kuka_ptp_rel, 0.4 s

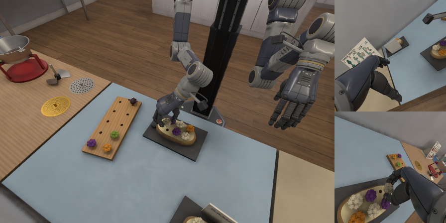R joints -26 41 -11 63 -30 -95 74, 571 -36 109, 0 -1 -100, 70 -71 1, 31, tips 15 23 124, 24 68 125, 6 69 125, -10 43 56, -22 42 51. L joints 16 35 4 114 11 -114 -13, 470 296 269, 0 0 -100, -100 0 0, 96, tips 15 12 123, 21 -106 124, 4 -106 125, -13 -107 122, -28 -104 102. Torso joints 645. Base. Camera 926 132 663, -57 -27 -78, -45 89 2

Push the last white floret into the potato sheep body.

R: PTP_REL {A1 -0.48, A2 -1.04, A3 -0.05, A4 -1.18, A5 0.01, A6 1.74, A7 1.88}
R: GRIP(15.8)
